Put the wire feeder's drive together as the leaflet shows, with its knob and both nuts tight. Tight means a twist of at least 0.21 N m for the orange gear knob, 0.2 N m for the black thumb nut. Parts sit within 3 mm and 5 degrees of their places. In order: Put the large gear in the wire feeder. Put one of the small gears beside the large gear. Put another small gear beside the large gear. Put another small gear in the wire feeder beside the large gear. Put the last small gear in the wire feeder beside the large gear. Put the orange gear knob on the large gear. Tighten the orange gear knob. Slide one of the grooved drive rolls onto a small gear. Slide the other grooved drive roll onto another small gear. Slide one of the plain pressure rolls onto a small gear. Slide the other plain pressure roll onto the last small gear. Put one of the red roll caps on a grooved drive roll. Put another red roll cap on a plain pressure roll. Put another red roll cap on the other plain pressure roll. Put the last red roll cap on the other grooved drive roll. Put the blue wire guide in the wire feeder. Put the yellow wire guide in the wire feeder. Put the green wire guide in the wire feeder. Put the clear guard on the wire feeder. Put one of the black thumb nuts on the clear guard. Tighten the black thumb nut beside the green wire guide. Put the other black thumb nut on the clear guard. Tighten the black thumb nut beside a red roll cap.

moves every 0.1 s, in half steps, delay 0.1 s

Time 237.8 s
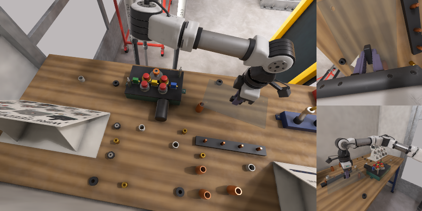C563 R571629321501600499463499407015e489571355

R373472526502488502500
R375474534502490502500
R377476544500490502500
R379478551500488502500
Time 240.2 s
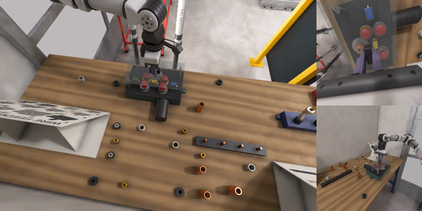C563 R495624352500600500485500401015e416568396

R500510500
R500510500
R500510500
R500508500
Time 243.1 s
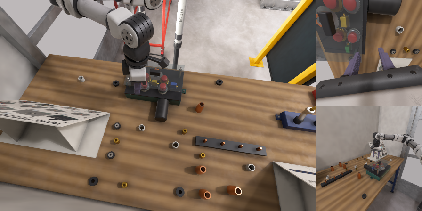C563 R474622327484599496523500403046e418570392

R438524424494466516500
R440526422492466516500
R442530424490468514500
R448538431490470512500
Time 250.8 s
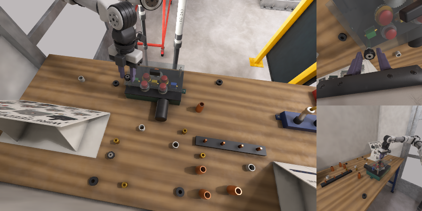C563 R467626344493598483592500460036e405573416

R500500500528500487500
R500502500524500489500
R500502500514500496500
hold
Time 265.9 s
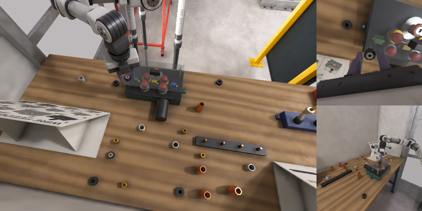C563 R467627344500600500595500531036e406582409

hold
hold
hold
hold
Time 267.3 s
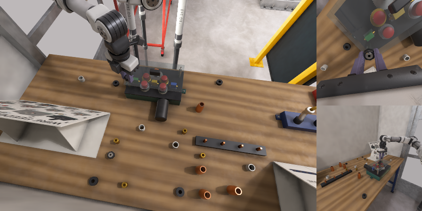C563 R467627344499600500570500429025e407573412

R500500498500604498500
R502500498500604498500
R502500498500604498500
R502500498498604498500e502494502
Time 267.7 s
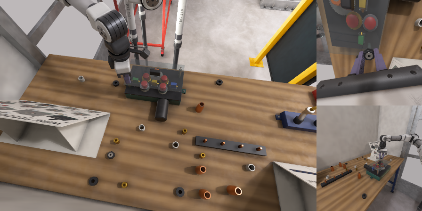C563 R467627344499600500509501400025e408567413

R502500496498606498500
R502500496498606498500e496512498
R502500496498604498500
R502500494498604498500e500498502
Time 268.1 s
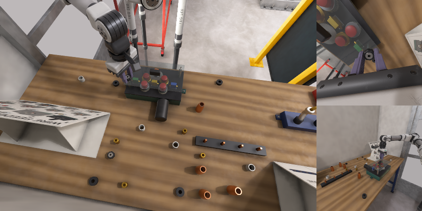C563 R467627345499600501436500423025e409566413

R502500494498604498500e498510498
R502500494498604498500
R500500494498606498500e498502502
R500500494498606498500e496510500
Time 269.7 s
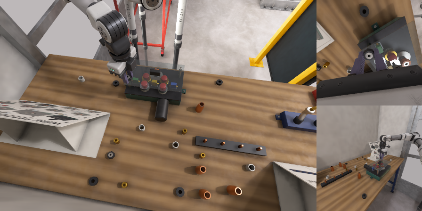C563 R468627344500600500546500589025e410563414

hold
R500500500
hold
hold
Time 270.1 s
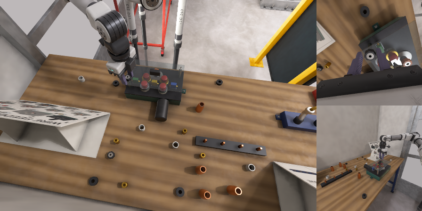C563 R467627344500600500546500589036e409563414

hold
R500500500500456500500
R500500500500414500500
R500500500500398500500
R500500500500396502500e492540488
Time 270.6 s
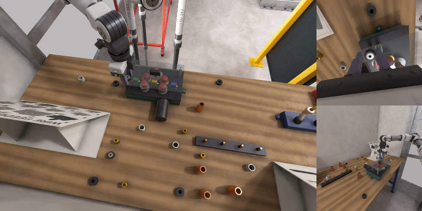C563 R467627344500600500506500600036e408568413

R500500500500394502500
R500500500500394500500
R500500500500396500500
R500500500498396500500
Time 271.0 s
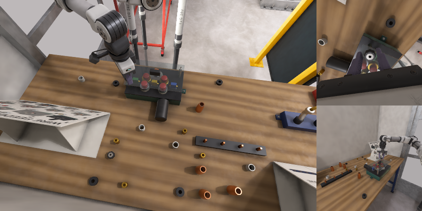C563 R467627344500600500441500581036e407574412

R500500500498396502500
R498502500500396502500
R500500500500396502500
R500500500500396500500e500510496
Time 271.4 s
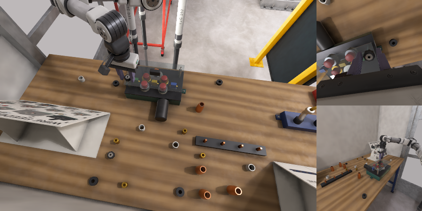C563 R467627344500600500401500516036e406580410

R500500500500396500500e500494502
R500500500500396500500
R500500500500396502500
R500500500498394500500e500492504
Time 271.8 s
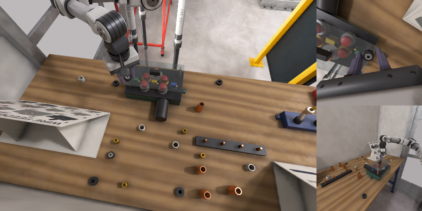C563 R467627344500600500419500442036e406581410

R500500500500394500500
R500500502500396500500
R500502500500396500500e500512496
R500502498498402500500e500484506
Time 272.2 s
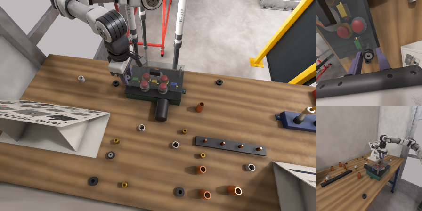C563 R467627344500600500484500401036e406583409

R500498500498440502500
R500498502500478500500
R500500500
R500500500500500500479
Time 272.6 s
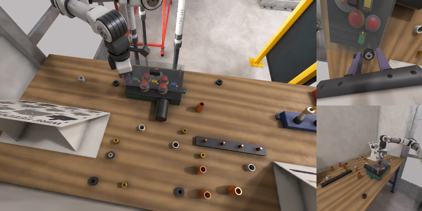C563 R467627344500600500531500405036e406581410

R500500500
hold
hold
hold
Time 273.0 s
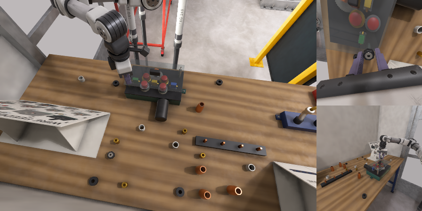C563 R467627344500600500531500405025e406581410

hold
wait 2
R502500498500546500500
R502500498500592500500
R502500498500610498500
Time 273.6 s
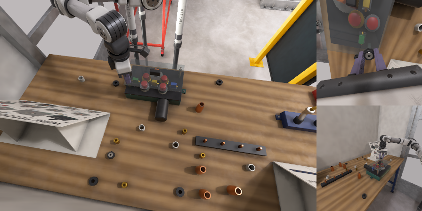C563 R467627344500600500509500400025e406578411

R502500496500612498500
R502500496500612498500
R502500496500612498500
R502500494500612498500
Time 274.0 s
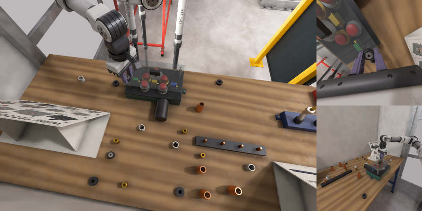C563 R467627345499600500441500419025e407572412

R502500494500612498500
R502500494500612498500e504486502
R500500494500612498500e500500500
R500500492498612498500
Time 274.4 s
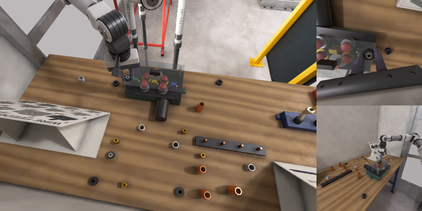C563 R467627345499600500401499489025e409566413

R500500492498612498500e500500500
R498500492498612498500e498506500
R498500494498608498500e498506500
R498500494498588498500e496514498
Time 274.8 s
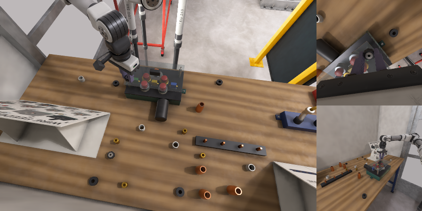C563 R468627345499600501424499565025e409565413

R498500494498568498500
R496500494498558498500
R496500494498556498500
R496500494498556500500e500498502
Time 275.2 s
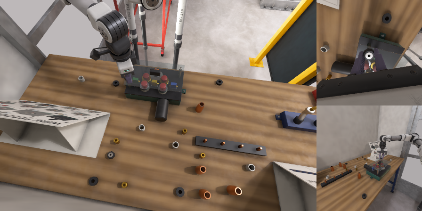C563 R468627345500600501474499597025e409564414

R496500496498552500500e492522498
R496500496498532500500
R496500496498514500500
hold
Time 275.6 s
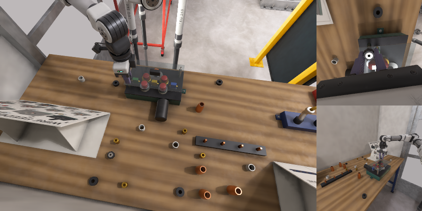C563 R468627344500600501502499600025e408567413

hold
R496500496498518500500
R496500496498532500500e500496504
R496500496498526500500
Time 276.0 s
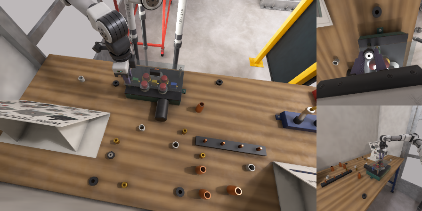C563 R468627344500600501507499600025e409566413

hold
hold
R500500500500500500500
hold
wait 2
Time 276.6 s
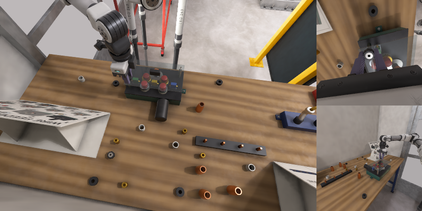C563 R468627344500600500517500599025e409566413

R500500500500500500511
hold
hold
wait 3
R498470498498502500500
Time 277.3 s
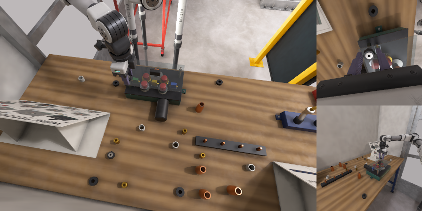C563 R468627344500600500517500599036e409566413

R496440498498498500511
R498428500500478498500
R500430500500456496500
R500432500500444494500
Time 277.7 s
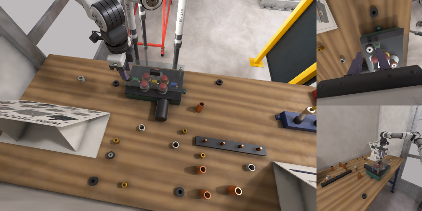C563 R468615344501600500506500600036e410562415

R502432502502442494500
R502430502502442494500
R502436498502442494500e505508478
R500460484504442494500e509518462
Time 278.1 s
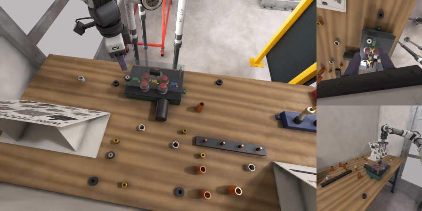C563 R468600344506600502464500593047e410563412

R497492468504442496500e511520456
R499522458504442496500e515508462
R501542454504442496500e517512459
R503546450504442496500e521510455
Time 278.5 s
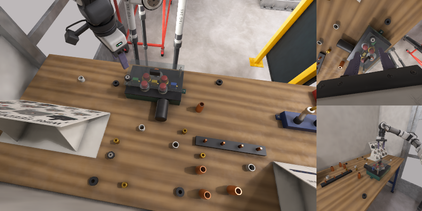C563 R468598338508599507431500573047e412565405

R503544448504442498500e525506453
R504540446504442498500e528512447
R506538444504442498500e534508447
R504538442504442500500e540500447
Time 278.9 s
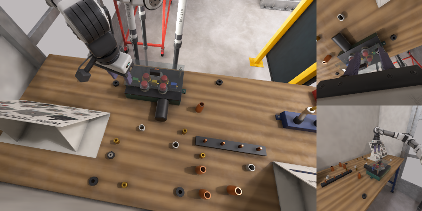C563 R468609326505599516405500531047e419568391

R504536442504442500500e540510447
R504534442504442500500e545504449
R502536442504442500500e549498453
R496534440504442502500e549506453
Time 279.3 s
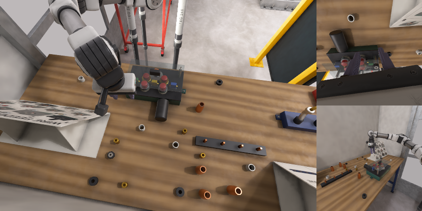C563 R469617313498598521401500488047e429569380

R492534440504442504500
R486534438504442504500
R482534438504442504500e551504463
R478530439502442504500e549498469
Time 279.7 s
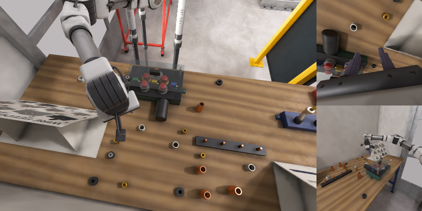C563 R467624300487597522415501447047e440572370

R474528439502440504500
R468528439502440506500
R466528439500442506500
R466526439500442506500
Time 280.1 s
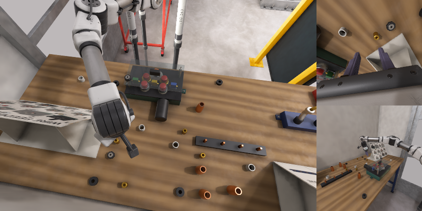C563 R461630287475595517446501416047e449575364

R466526439500444506500
R468526441498454506500
R473524449498468504500
R483514468498484502500
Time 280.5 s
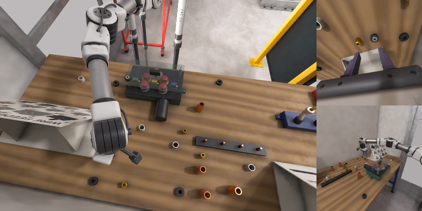C563 R454636275467594507480501402047e457580359

R494504488498494502500
hold
hold
R502524502
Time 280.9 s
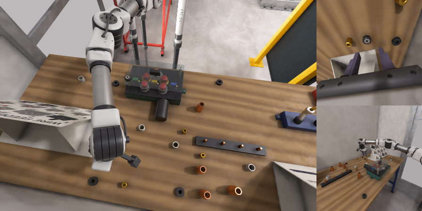C563 R452637272466594505485500401047e458581359

R504546504
R502554502
R500548500
R500540500
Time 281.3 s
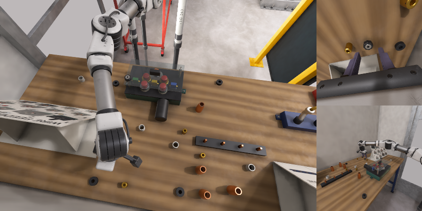C563 R453645273466594505485500401047e456584359

R500530500
R500516500
hold
hold
